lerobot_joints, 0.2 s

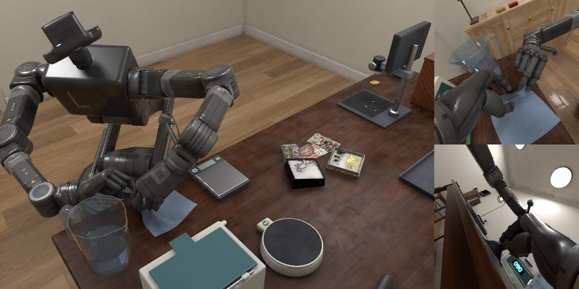R joints 108 -11 -78 40 -7 54 59, 618 293 43, 5 91 -42, -46 40 79, 0, tips 13 41 125, 23 47 124, 2 48 126, -10 43 56, -22 42 51. L joints -27 126 56 66 145 -74 -33, 646 341 57, -22 -23 -95, -74 67 0, 27, tips 15 -26 124, 24 -68 126, 6 -68 125, -10 -40 66, -22 -40 59. Torso joints 24. Camera 1295 601 750, -78 -11 -61, -12 99 -1
{"right_j1.pos": 108.1, "right_j2.pos": -10.6, "right_j3.pos": -78.5, "right_j4.pos": 40.5, "right_j5.pos": -7.0, "right_j6.pos": 54.1, "right_j7.pos": 58.7, "right_grip.pos": 0, "right_thumb_x.pos": 12.7, "right_thumb_y.pos": 40.7, "right_thumb_z.pos": 124.8, "right_index_x.pos": 23.1, "right_index_y.pos": 46.6, "right_index_z.pos": 124.2, "right_middle_x.pos": 2.5, "right_middle_y.pos": 48.2, "right_middle_z.pos": 125.7, "right_ring_x.pos": -10.1, "right_ring_y.pos": 43.0, "right_ring_z.pos": 55.9, "right_little_x.pos": -22.0, "right_little_y.pos": 41.9, "right_little_z.pos": 50.9, "left_j1.pos": -26.9, "left_j2.pos": 125.5, "left_j3.pos": 56.4, "left_j4.pos": 66.2, "left_j5.pos": 144.6, "left_j6.pos": -73.6, "left_j7.pos": -33.2, "left_grip.pos": 28, "left_thumb_x.pos": 15.3, "left_thumb_y.pos": -25.7, "left_thumb_z.pos": 124.1, "left_index_x.pos": 23.6, "left_index_y.pos": -67.8, "left_index_z.pos": 125.8, "left_middle_x.pos": 5.9, "left_middle_y.pos": -68.1, "left_middle_z.pos": 125.3, "left_ring_x.pos": -9.8, "left_ring_y.pos": -40.3, "left_ring_z.pos": 66.0, "left_little_x.pos": -21.7, "left_little_y.pos": -39.6, "left_little_z.pos": 59.1, "t1.pos": 23.7}

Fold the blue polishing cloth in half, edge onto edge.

{"right_j1.pos": 111.0, "right_j2.pos": -10.4, "right_j3.pos": -82.6, "right_j4.pos": 38.1, "right_j5.pos": -5.5, "right_j6.pos": 57.1, "right_j7.pos": 58.0, "right_grip.pos": 0, "right_thumb_x.pos": 17.0, "right_thumb_y.pos": 60.1, "right_thumb_z.pos": 117.6, "right_index_x.pos": 20.8, "right_index_y.pos": 40.0, "right_index_z.pos": 121.6, "right_middle_x.pos": 4.9, "right_middle_y.pos": 38.7, "right_middle_z.pos": 120.8, "right_ring_x.pos": -10.7, "right_ring_y.pos": 42.4, "right_ring_z.pos": 55.7, "right_little_x.pos": -21.6, "right_little_y.pos": 41.9, "right_little_z.pos": 50.9, "left_j1.pos": -24.9, "left_j2.pos": 125.7, "left_j3.pos": 55.5, "left_j4.pos": 66.5, "left_j5.pos": 141.1, "left_j6.pos": -71.5, "left_j7.pos": -33.0, "left_grip.pos": 29, "left_thumb_x.pos": 15.5, "left_thumb_y.pos": -25.6, "left_thumb_z.pos": 124.2, "left_index_x.pos": 23.5, "left_index_y.pos": -67.8, "left_index_z.pos": 125.8, "left_middle_x.pos": 5.8, "left_middle_y.pos": -68.1, "left_middle_z.pos": 125.2, "left_ring_x.pos": -9.8, "left_ring_y.pos": -40.3, "left_ring_z.pos": 66.5, "left_little_x.pos": -21.3, "left_little_y.pos": -39.8, "left_little_z.pos": 58.5, "t1.pos": 23.6}
